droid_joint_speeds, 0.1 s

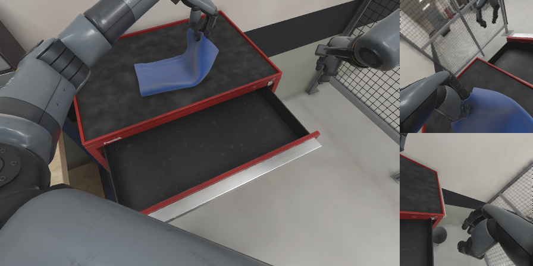R joints 68 66 -59 100 -124 62 -128, 630 -136 1092, 13 1 -99, 99 6 14, 26, tips 17 25 123, 25 68 125, 6 68 125, -14 68 121. L joints 56 47 -33 75 80 -77 -27, 694 224 1079, -3 5 -100, -58 81 6, 1, tips 16 -33 124, 24 -51 125, 6 -51 124, -13 -47 121. Torso joints 732. Camera 115 24 1473, 50 18 -84, 34 -94 0

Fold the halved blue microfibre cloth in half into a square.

[0.00, 0.00, 0.00, 0.01, 0.00, 0.01, 0.01, 0.73, 0.000, 0.000, 0.000, 0.000, 0.000, 0.000, 0.000, 0.000, 0.000, 0.000, 0.000, 0.000, -0.10, 0.10, 0.06, 0.12, 0.04, -0.02, -0.01, 1.00, 0.000, 0.000, 0.000, 0.000, 0.000, 0.000, 0.000, 0.000, 0.000, 0.000, 0.000, 0.000, 0.000]
